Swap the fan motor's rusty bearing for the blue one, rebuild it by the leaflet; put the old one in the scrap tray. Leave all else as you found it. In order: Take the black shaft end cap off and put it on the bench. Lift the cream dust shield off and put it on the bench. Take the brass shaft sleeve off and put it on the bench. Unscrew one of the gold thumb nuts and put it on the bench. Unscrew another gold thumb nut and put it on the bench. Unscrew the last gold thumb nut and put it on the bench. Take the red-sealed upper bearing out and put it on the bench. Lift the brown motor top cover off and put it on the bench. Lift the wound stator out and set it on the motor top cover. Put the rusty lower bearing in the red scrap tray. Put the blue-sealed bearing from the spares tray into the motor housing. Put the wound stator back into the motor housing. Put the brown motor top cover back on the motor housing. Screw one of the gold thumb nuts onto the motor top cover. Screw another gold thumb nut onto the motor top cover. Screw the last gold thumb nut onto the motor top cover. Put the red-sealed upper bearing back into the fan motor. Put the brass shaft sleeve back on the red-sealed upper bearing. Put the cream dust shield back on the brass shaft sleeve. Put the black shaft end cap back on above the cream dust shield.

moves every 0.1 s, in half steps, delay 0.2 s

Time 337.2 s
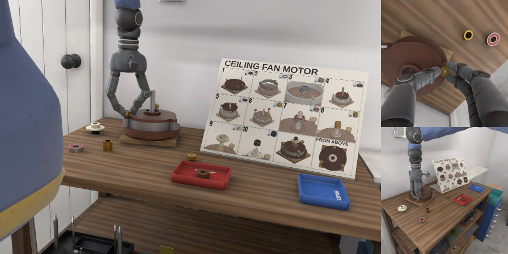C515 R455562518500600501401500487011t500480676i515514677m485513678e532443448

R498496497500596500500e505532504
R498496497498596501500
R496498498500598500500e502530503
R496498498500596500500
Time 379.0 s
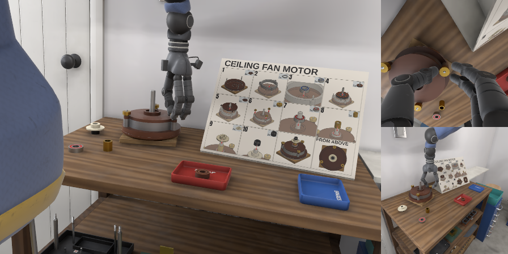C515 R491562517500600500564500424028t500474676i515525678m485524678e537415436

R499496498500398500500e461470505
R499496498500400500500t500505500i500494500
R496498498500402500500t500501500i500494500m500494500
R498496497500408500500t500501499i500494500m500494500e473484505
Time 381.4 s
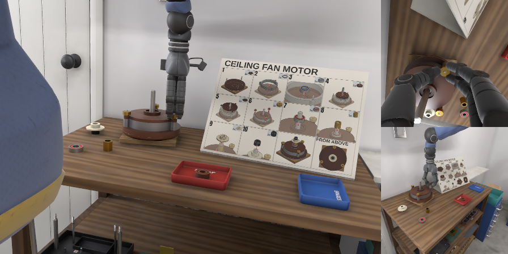C515 R491562517499600500493500400011t500480676i515513678m485514678e547427435

R498498501500598500500
R500498500502598499500e513532502
R497498499500598500500
R497498499500598500500
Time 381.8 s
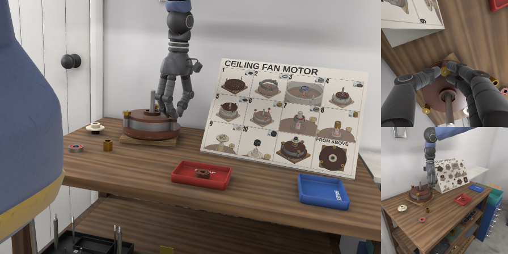C515 R491562517499600500427500432011t500480676i515513678m485514678e551435435

R498498501500598500500
R498498501500598500500e507530503
R498498501500598500500
R498496501499598498500
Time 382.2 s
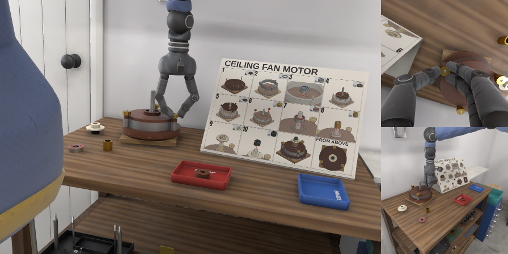C515 R491562517500600500400500500011t500480676i515513678m485514678e554442435

R498498501499598498500
R498498501502598499500e505528501
R498498501502594499500
R498496501500594500500
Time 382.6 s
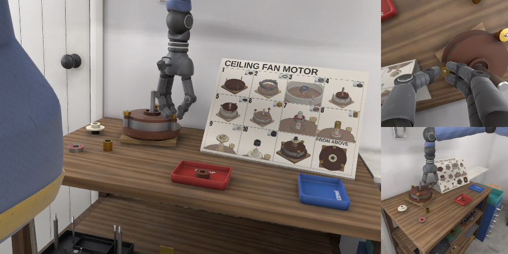C515 R491562517500600500427500568011t500480676i515513678m485513678e556449435

R498498501500594500500e502528503
R500498500500596500500t500507498i500495499m500493498
R500496500502594499500t500501500i500499500m500499500e504522500
R499498498502586499500t500499500i500502500m500502500
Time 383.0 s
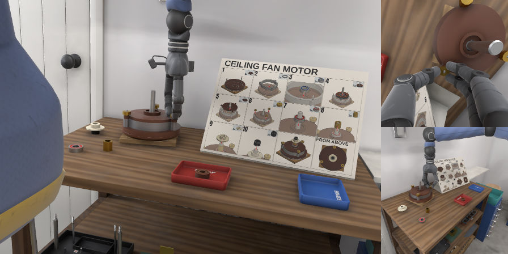C515 R491562517500600500499500600011t500479676i515512678m485512678e557455435

R497498499500522500500t500498500i500503500m500503500
R497498499500448500500t500497499i500504499m500504499e493490504
R497498499500412500500t500495499i500509500m500509500
R496496498500406500500t500495499i500511500m500509500
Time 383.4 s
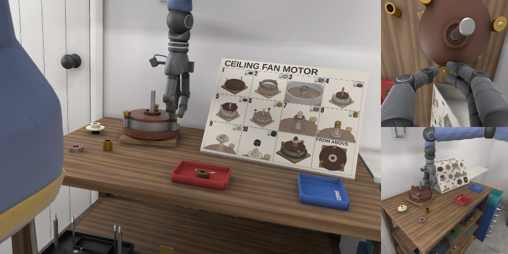C515 R491562517500600500515500599017t500475677i515515678m485515678e557456435

R498496497500406500500t500496500i500508500e494480501
R497496499502408499500t500501500i500504500
R497498499500406500500t500503500
R499498498500404500500e490478503
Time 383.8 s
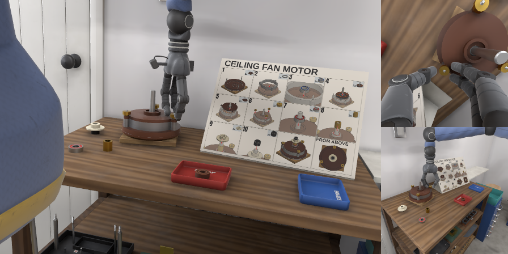C515 R491562517500600500454500589031t500471676i515524678m485523678e557452435

R497496499500404500500
R496496498500404500500
R497496499500402500500t500500501e488474503
R497496499502402499500
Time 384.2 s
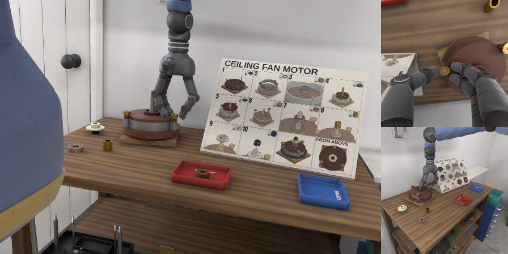C515 R491562517500600500406500535028t500474676i515525678m485524678e555446435

R498496497502402499500
R498498497500402500500e484476505
R499498498500402500500
R497496499500404500500
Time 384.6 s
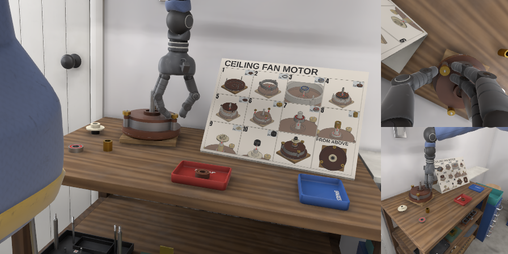C515 R491562517500600501408500461028t500474677i515525678m485524678e553440435

R497496499500404500500e481472504
R497496499500402500500
R496496498502402499500
R499496498502402499500e477470504
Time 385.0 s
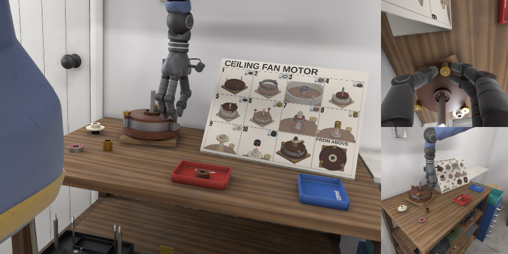C515 R491562518500600500459500409028t500474677i515525678m485524678e550433435

R499496498500402500500
R497496499500402500500
R498498497500400500500e473470505
R499498498500398500500
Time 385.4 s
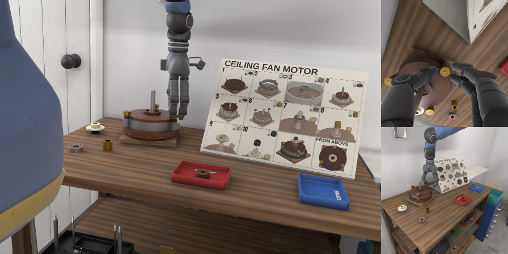C515 R491562518500600500542500409028t500474677i515525678m485524678e544424435

R497496499500398500500
R499496498500398500500t500506500i500496501m500496501e467466503
R498496497500398500500
R497496499500398500500t500506500i500495500m500495500
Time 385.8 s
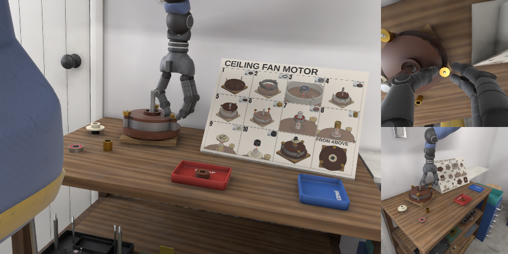C515 R491562517500600499594500465027t500475677i515524678m485524678e537415436

R497498499500398500500t500501500i500494500m500494500
R499496498500408500500i500494499m500494499
R500496496500446500500t500500499i500495500m500494500
Ri500495500m500499500
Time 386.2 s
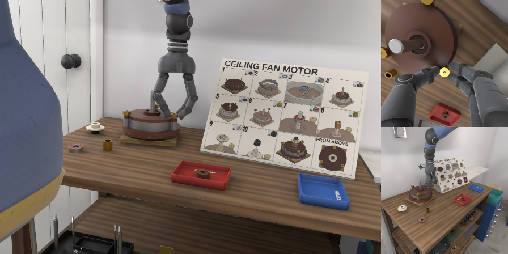C515 R491562518500600499595500532019t500477677i515519678m485518678e531409436

R499498498501498502500i500495500
Ri500499500m500499500
Rt500507498i500497498m500495498
R497498499499510498500t500509497i500496498m500493498
